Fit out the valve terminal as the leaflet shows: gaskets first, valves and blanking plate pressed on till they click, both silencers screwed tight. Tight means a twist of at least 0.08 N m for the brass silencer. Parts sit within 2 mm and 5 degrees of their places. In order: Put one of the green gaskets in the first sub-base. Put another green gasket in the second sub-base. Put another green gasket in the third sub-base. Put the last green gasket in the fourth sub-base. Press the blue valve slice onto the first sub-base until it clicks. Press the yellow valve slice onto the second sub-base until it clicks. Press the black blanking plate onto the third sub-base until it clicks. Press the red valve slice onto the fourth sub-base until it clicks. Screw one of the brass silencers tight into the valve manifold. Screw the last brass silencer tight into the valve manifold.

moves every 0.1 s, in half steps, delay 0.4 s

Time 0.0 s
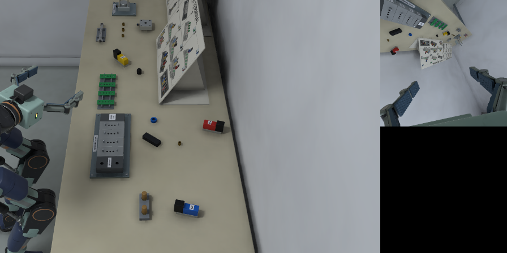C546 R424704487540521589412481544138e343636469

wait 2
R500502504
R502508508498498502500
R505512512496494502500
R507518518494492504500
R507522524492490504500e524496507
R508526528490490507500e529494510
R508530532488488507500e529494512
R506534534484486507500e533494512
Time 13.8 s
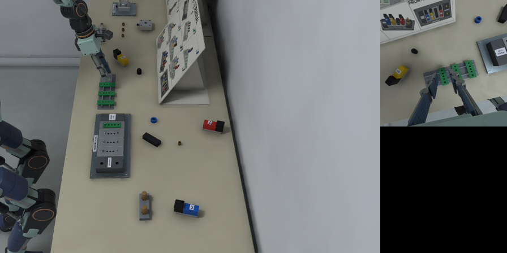C546 R440771580532595501506499400034e376631555

hold
R500514500500498500500
R500528500
R500532500
R500526500
R500514498
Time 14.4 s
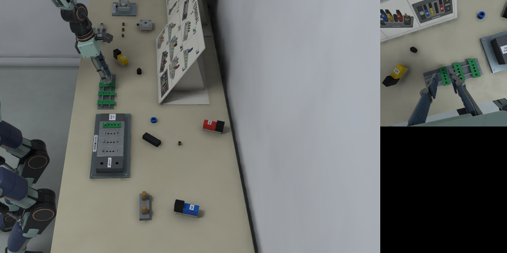C546 R440774581532595502506500400034e378634559

hold
R500500500
R500500500500500500481
hold
hold
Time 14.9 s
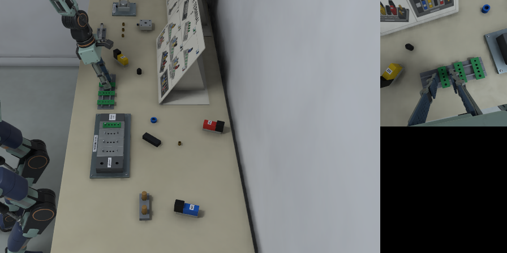C546 R440780581532595502507500400034e380637563

hold
hold
hold
hold
hold
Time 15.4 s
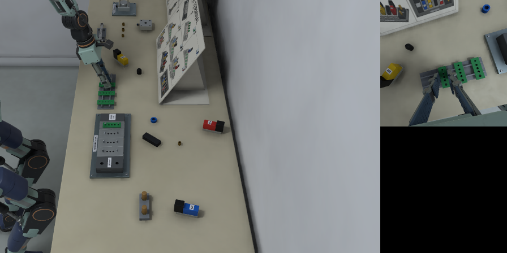C546 R440780581532595502507500400023e380637563

R500478498
R502458492
R508452463
R514462433
R517472411
R518482403
R520486401
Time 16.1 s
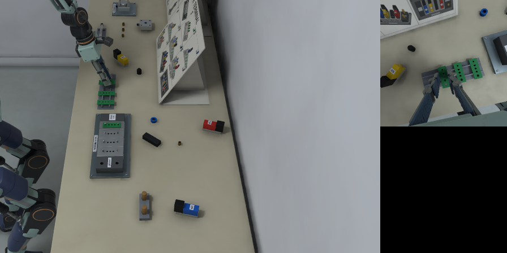C546 R440776580532595502506500400023e378634560

R520488401
R520486401
R518488401
R520486399
R520486399
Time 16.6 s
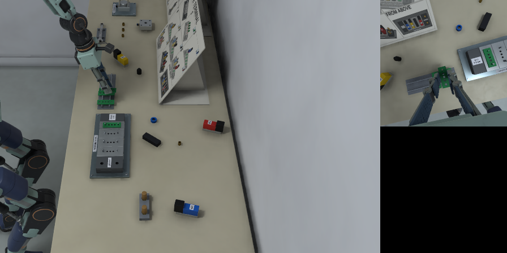C546 R445769557532595502507500400023e379628541

R520486399
R520490401
R515504419
R512518441
R506530466
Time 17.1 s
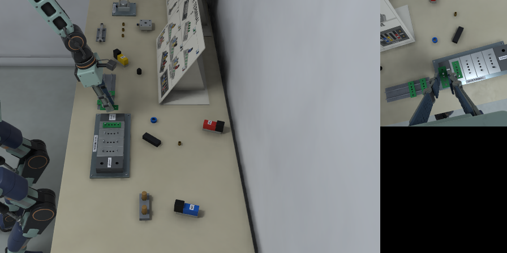C546 R449765530531595502507500400023e379626521

R501534486
R500522498
R500508500
hold
hold
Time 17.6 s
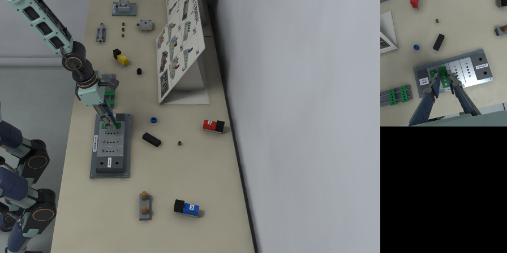C546 R453768511531595502507500400023e384630508

hold
R500506502
R498512504
R498514502
R498512500
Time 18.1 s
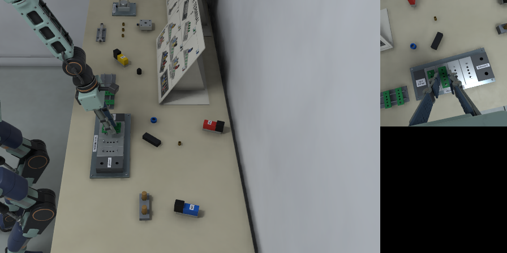C546 R453771511531595501507499400023e384630508

R500510500
R500510500
hold
hold
R500500500500500502500
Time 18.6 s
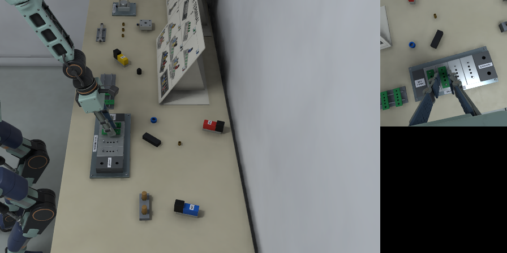C546 R452774512531595501507499400023e387631509

hold
hold
R500500500500500500514
R500500500500500500506
hold
